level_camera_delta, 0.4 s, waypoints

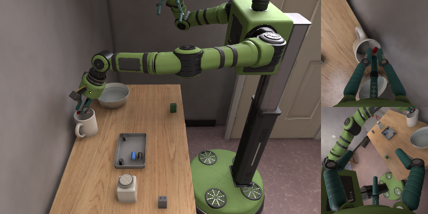R 46 339 1034, -12 45 -88, -98 11 18, 102. L -305 592 714, -50 87 -5, -87 -50 -2, 16. Camera 715, 0 63 77, 100 0 0

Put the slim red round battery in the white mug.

R500500500500500500501 L499539497500500500494
